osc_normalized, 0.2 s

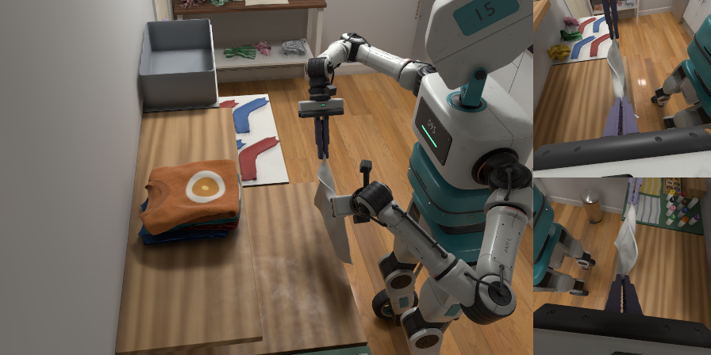R 405 -124 1074, 0 50 -86, 100 0 0, 5. L 404 114 1075, 0 -64 -76, -100 -1 0, 4. Base. Camera 751 1005 2006, -11 -74 -66, -99 15 0

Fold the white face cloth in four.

[0.000, 0.000, 0.000, 0.000, 0.000, 0.000, 0.94, 0.000, 0.000, 0.000, 0.000, 0.000, 0.000, 0.98, 0.000, 0.000, 0.000]
